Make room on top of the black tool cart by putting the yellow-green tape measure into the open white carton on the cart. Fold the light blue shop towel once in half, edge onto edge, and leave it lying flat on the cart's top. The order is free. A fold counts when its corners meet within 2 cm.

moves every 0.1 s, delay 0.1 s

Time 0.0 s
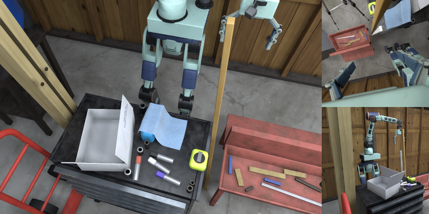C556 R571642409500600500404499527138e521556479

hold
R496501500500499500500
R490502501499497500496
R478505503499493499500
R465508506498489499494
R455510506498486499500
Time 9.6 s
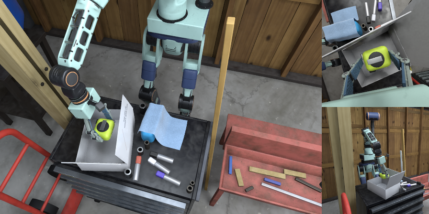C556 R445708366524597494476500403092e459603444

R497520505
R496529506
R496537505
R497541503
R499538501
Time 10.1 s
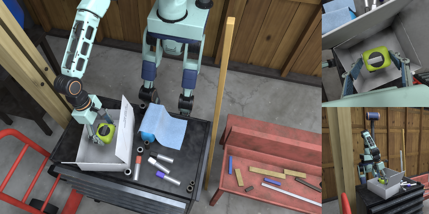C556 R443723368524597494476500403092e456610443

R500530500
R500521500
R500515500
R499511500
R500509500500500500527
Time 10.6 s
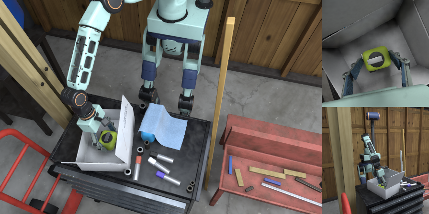C556 R443737368524597494476500403092e455620440

R500505501
hold
hold
hold
hold
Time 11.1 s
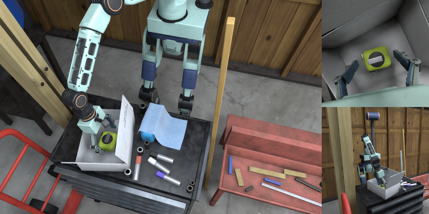C556 R443738369524597494476500403120e454621440

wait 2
R500494500
R499485500
R497471501
R497460501
R497451501501502500500
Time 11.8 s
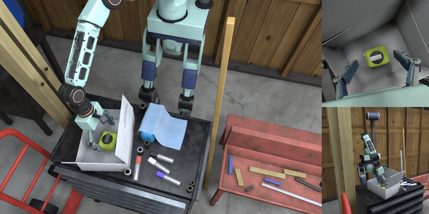C556 R442729369524597494476500403120e455617442

R498448502502504500500
R499445502502507500500
R501445502503511500500
R504447502504513500500
R509448501504514500494
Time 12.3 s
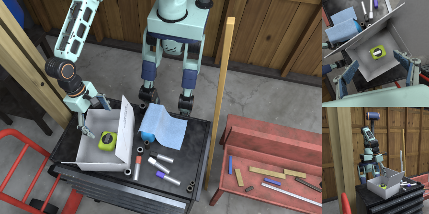C556 R441700370522597494463502407120e459599447

R517455503504515501500
R526465504504517501483
R532477504504518502500
R536487505504517502480
R541494505503517502500
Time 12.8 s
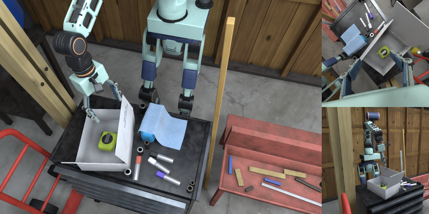C556 R454681372517598494435506424099e471582452

R544499505503518503481
R548501505503518503500
R548501505503518503481
R546500506503518503500
R547500506503518502481
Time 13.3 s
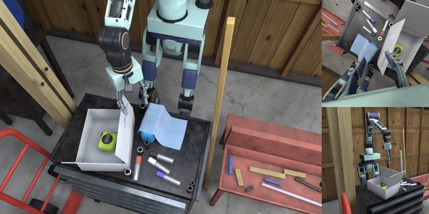C556 R479680374509599495413505451065e488572455

R546502506503518502500
R545504505503518502481
R542507505503518503500
R539512505503517503486
R535520505503517502500
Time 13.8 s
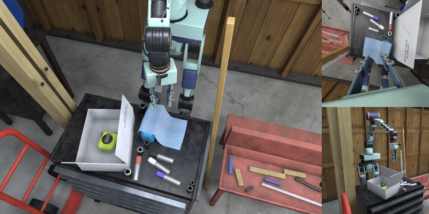C556 R503683377502600498401501483037e503568455

R533528505502516501500
R529538504501514500500
R524546503500513500500
R518551503500512500500
R513552503499511499500
